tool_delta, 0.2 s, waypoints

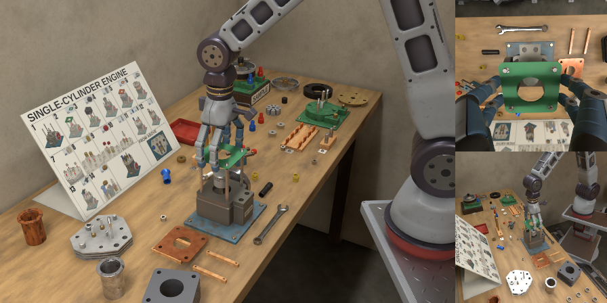R -16 578 946, 1 100 -1, -49 0 -87, 93, tips 18 -55 147, 18 54 146, -18 53 147, -18 -55 147. Base. Camera 761, 0 52 86, 100 0 0

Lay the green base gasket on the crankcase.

R500500516500500500485t500502500i500496500m500495500r500505501 B500500500
